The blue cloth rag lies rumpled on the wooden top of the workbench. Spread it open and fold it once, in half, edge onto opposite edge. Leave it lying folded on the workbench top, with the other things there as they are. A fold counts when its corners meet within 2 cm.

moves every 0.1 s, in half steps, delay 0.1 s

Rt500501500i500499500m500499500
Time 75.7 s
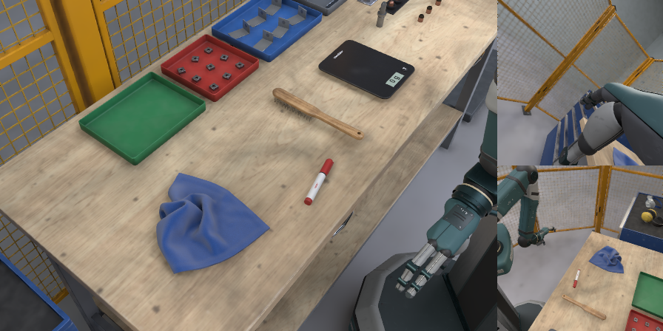C549 R568693351466588466432452445096t515488623i521606624m504606625e580578367

R488502509501504498500t500512501i500488501m500488500
R469506526506512494500t500512501i500486501
R448510542508518491500t500514501i500487500m500488500
R433512554509524489500t500512500i500488500m500488500
R423514562511526485500t500512500i500488500m500488500
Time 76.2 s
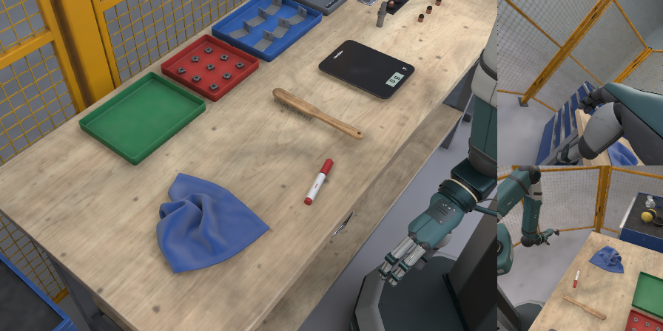C549 R558695359468591474423459452069t515505625i521588625m504590625e575574376

R418514566512526484500t500512500i500488500m500488500
R417514568512526484500t500510500i500495500m500489500
R416514570510526483500t500503500i500496500m500495500
R415516571510524483500t500502500m500496500
R414514570509522484500i500497500m500499500
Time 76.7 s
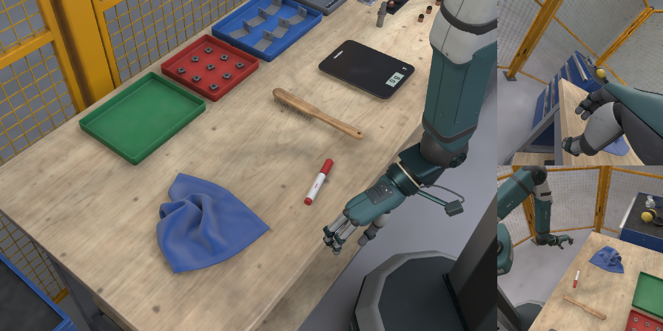C549 R539700375477597488409475467045t515516625i521577625m504577625e571568390

R415514571507522483500t501510499i500493499m500496499
R415516571505522482500t500504500i500497500m500498500
R415516571505520482500t500499500i500502500m500501500
R415516571505518482500m500502500
R416516574505516482500m500501500
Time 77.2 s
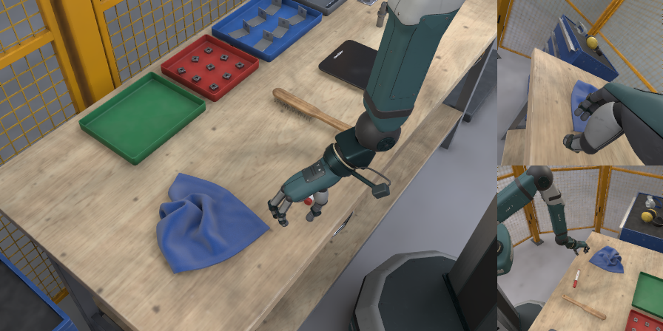C549 R517704393492600497402492485039t515520624i521574625m504575625e567568405

R416516574504516481500t500499500
R418518571504516481500
R422524568503514483500
R436538556501510487500
R458552538500506491500
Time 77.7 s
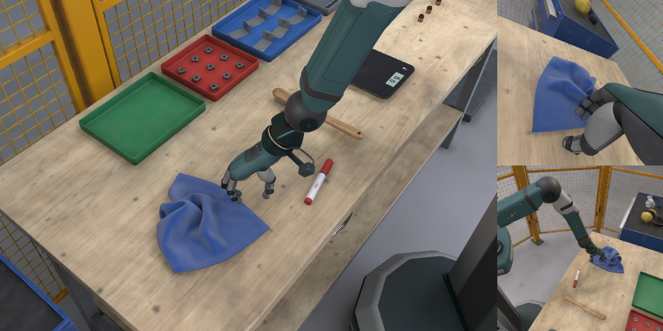C549 R496710411509600499400509498042t515518624i521575625m504575625e561576416

R479552520
R492540509
R500524504
R502512501500500500500
R503510502
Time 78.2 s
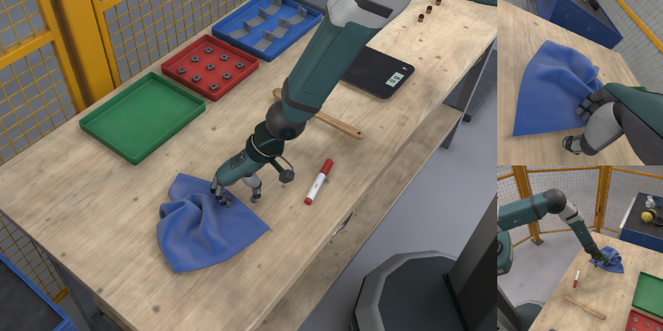C549 R491720414511599499401511500041t515518624i521574625m504574625e557587419

Rm500502501
Ri500502501
R510508510499502497500
R519504527499506497500m500503501
R529502542499508497500
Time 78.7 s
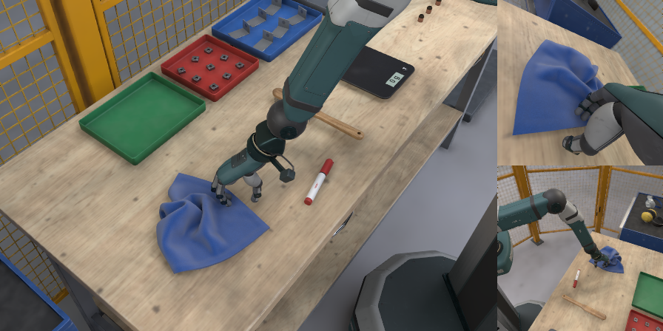C549 R493719417511599499401511502042t515518624i521575625m504575625e557586420

R534502549501508498500
R535504552501510498500m499501501
R534504554499512497500
R533504556499512497500
R530504556501510498500i499500500
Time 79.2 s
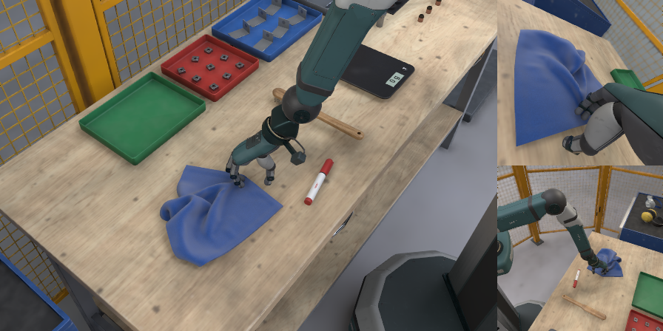C549 R501719430511599498401512512043t515518624i521576626m504576626e559583428

R529504558501512498500
R528504560499512497500m500499500
R526504559499512497500
R524504560501512498500
R523504561500514500500
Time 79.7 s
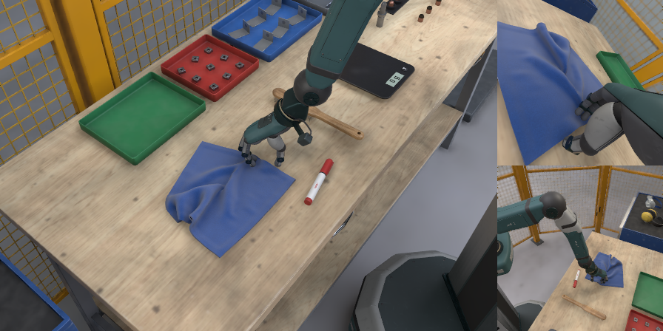C549 R506719443512599497403512521042t515518624i521575626m504575625e560582435

R523504561500514500500i500501500m500501500
R520504558499512497500
R517504551499510497500i501501500
R511502536501508498500
R508504518
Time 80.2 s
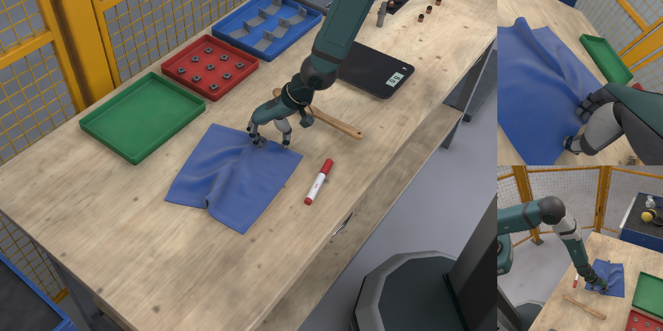C549 R511719457511599496406512532041t515518624i521574625m504575625e563581444

R505504507
Ri500502500
hold
R502502501
R501486498
R500460491500498500500i499502501
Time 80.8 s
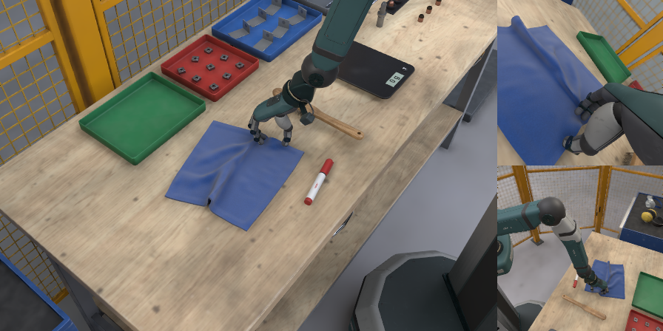C549 R511719458511599496406512532042t515518624i522575625m504575625e563580444

R494450467500492500500i499500500
R486458432500484500500i500499500
R478476405500480500500m500499500
R476492392498478499500
R477498388498476499500
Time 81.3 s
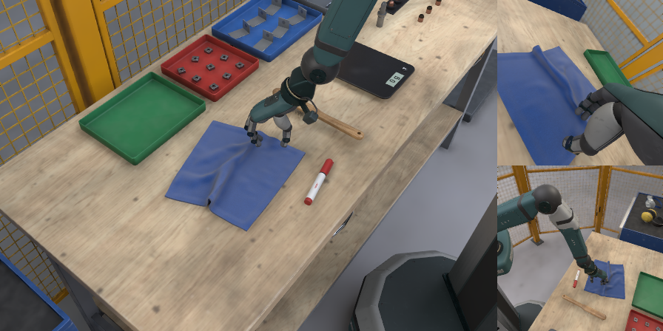C549 R508710443511599497403512521042t515518624i521575625m504575625e564573433

R478500386500476500500
R478502386500476500500
R475504387500478500500
R479516403500480500500
R487536426500486500500
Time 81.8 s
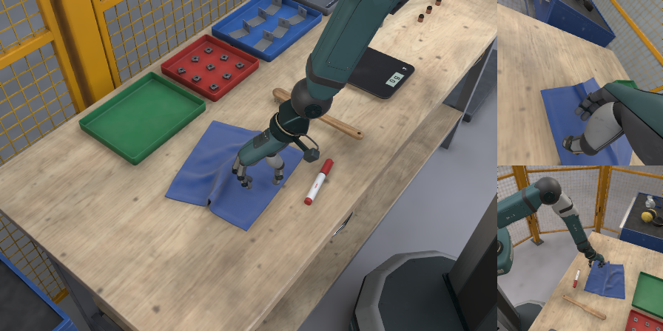C549 R502710416512599500401512501042t515518624i521575625m504575625e562575420

R492546454500492500500
R496542479
R500526493499500502500
hold
R503504499m500501500
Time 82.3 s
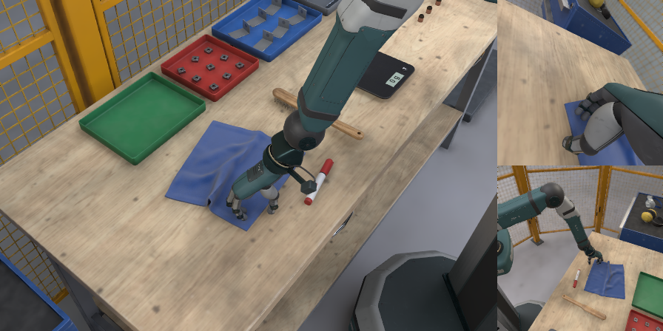C549 R500719406512599500401512494041t515518624i521575625m504574625e558583414

R501504498
hold
R513502498
R532502496501498498500
R548504493m500501501
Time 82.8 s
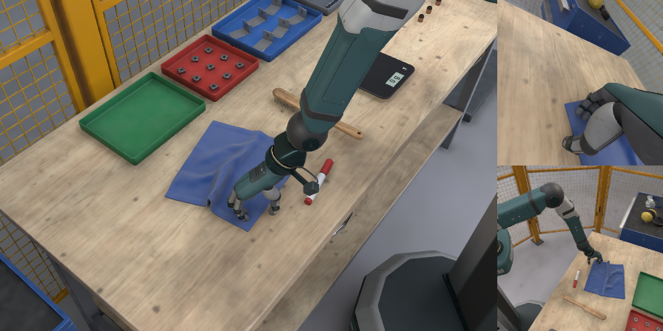C549 R502719405512599500401512494042t515518624i521575625m504575625e558583413

R553504491501496498500
R554504490
R552504490499498497500m501500500
R538504494499498497500
R520504498i500499500
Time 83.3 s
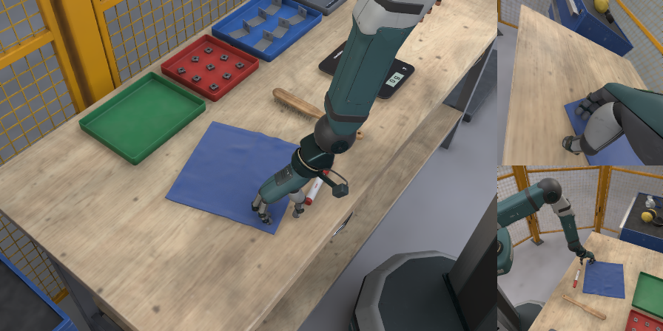C549 R515719403512599501401512491042t515518624i521576625m505576625e560579411

hold
hold
R504478505
R508454514500504500500m499499501
R515452543498510503500m499499500
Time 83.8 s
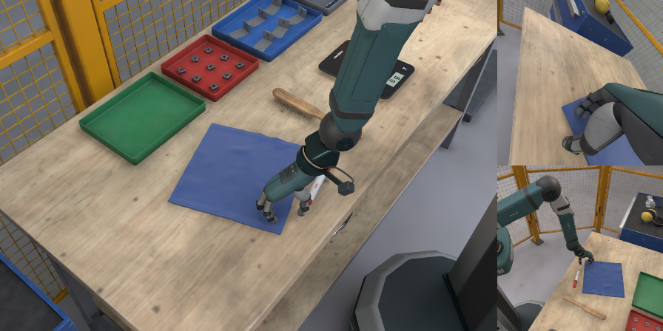C549 R516715404512599501401512492042t515518624i521575625m505576626e562574412

R522466575499518506500
R524484595498524508500
R528496604500528509500
R530502605500528509500
R532502606501528510500
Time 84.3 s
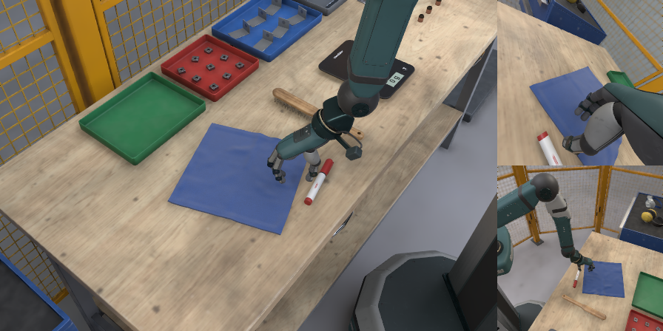C549 R522710425505600498401505511042t515518624i521575625m504575625e564570423

R531506607501528510500
R529512602501528510500
R523530580502522508500
R515544555501514505500
R508544530
